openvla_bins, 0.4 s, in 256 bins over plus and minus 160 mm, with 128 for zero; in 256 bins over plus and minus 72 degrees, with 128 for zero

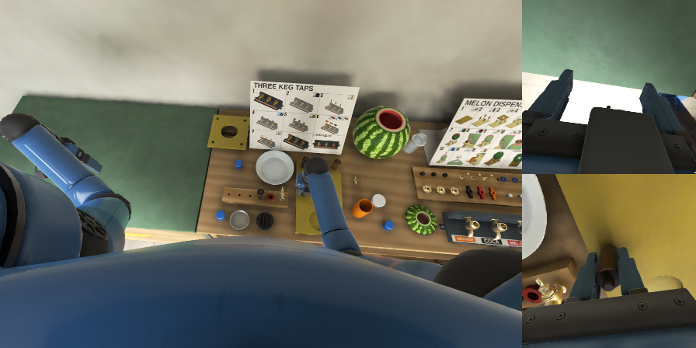R 177 72 957, 0 40 92, 98 17 -7, 27. L -601 -24 794, 0 41 91, 100 9 -4, 94. Base. Camera 954, 0 -41 -91

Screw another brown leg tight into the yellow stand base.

128 128 128 128 164 210 60 128 128 128 128 128 128 255 128 128 128
